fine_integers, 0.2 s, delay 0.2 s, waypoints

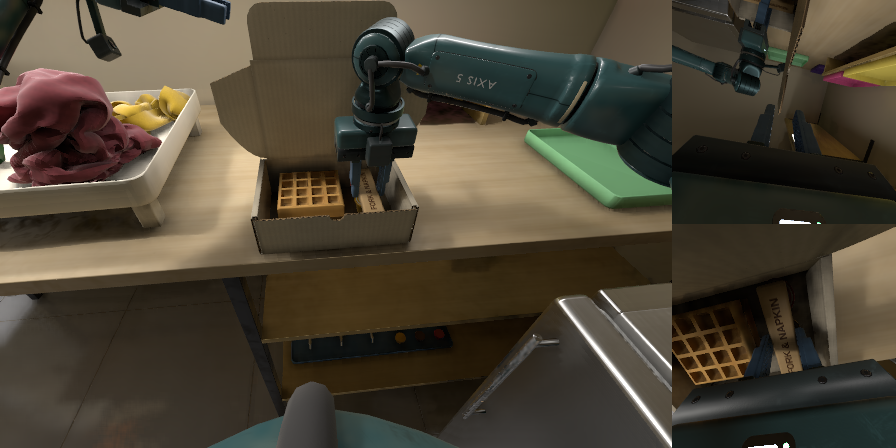R 524 -89 53, 10 0 -99, 4 -100 0, 33. L 597 114 293, 3 -95 -31, 100 3 1, 27. Base. Head -4 42. Camera 113 -6 344, 74 -5 -67, -7 -100 0
52352,-8941,5323,31367,586,1629,3282,59728,11360,29291,14123,14437,-10142,2677,0,0,0,-706,7318

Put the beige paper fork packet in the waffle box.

52338,-9025,4665,31370,592,1628,2832,59714,11370,29253,14126,14436,-10143,2676,2,-16,0,-775,7302
